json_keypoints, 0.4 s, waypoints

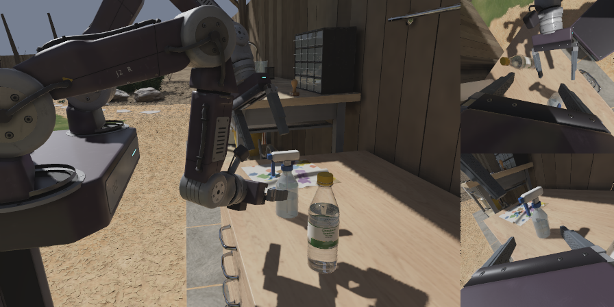R 451 98 128, 57 72 -39, 78 -62 -2, 110. L 464 98 263, 21 -42 -88, -52 72 -47, 110. Camera 290 -627 452, 12 95 -29, 99 -13 -5
{"right": {"points": [382.9, 11.5, 175.3, 400.5, 138.9, 129.6, 502.0, 57.7, 127.3]}, "left": {"points": [438.5, 148.8, 369.3, 430.3, 145.2, 233.1, 497.5, 51.7, 293.5]}}

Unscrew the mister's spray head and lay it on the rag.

{"right": {"points": [429.5, 59.4, 104.6, 455.4, 189.5, 72.4, 554.1, 105.0, 72.5]}, "left": {"points": [475.0, 169.2, 367.7, 504.2, 198.6, 237.6, 476.3, 75.5, 268.5]}}
